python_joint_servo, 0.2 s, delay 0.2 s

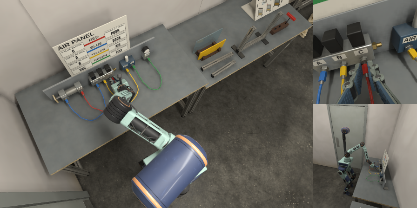R joints -36 54 -34 115 -9 -36 -143, 677 63 70, 80 2 -59, 2 -100 0, 14. Torso joints 387. Base. Camera -41 223 1376, 30 -23 -93, -52 -85 4
arm.servo_j([-0.636, 0.950, -0.590, 2.009, -0.160, -0.634, -2.496])
arm.gripper.move(0.014)
torso.move(0.387)
base.move(0.000, 0.000, 0.000)

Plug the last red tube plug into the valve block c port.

arm.servo_j([-0.615, 0.965, -0.583, 1.951, -0.177, -0.601, -2.481])
arm.gripper.move(0.000)
